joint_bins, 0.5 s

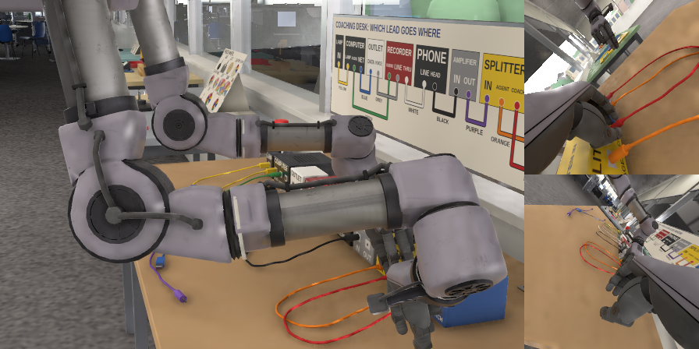R joints 6 12 92 63 -91 -95, 428 -194 894, 17 24 -96, -11 97 22, 29, tips 15 25 125, 22 69 126, 5 69 125, -11 40 66, -27 38 60. L joints 8 -2 82 47 -72 -86, 478 117 846, 21 -18 -96, -23 95 -22, 13, tips 16 -33 124, 22 -62 126, 5 -61 125, -12 -43 56, -28 -40 51. Torso joints 603. Base. Camera 213 -907 1291, 4 97 -26, 100 -4 0

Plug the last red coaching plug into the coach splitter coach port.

128 128 128 128 128 128 76 128 128 128 128 128 128 128 128 128 128 128 128 128 128 128 123 127 131 127 130 120 39 127 126 129 128 130 127 128 129 128 128 129 136 128 130 134 128 128 128 128
